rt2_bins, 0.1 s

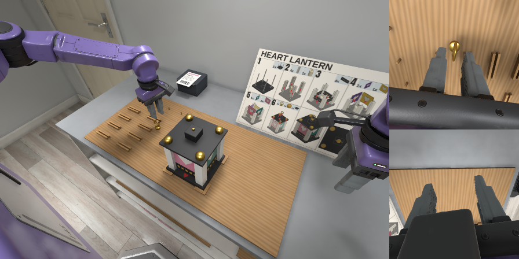R 524 -408 191, 0 0 -100, -98 -18 0, 56. L 536 176 105, 0 0 -100, -99 17 0, 24. Base. Camera 173 -265 580, 55 41 -73, 55 -83 -5

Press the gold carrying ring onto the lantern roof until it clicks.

0 128 128 128 128 128 128 102 128 129 126 128 128 128 190 128 128 128
